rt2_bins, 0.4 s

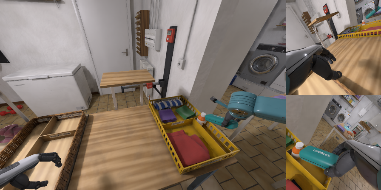R 351 -535 210, 8 -5 -100, 12 -99 6, 53, tips 15 12 124, 21 80 125, 4 80 125. L 355 283 162, -2 -39 -92, -84 51 -20, 41, tips 15 -19 125, 21 -75 125, 4 -75 125. Base. Head -14 34. Camera 143 -22 611, 80 -20 -57, -25 -97 0

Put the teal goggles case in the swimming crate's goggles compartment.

0 117 118 108 129 143 110 153 128 128 128 128 128 128 128 128 128 128 128 128 128 128 128 146 128 128 128 128 128 128 128 128 128 128 128 128 128 128
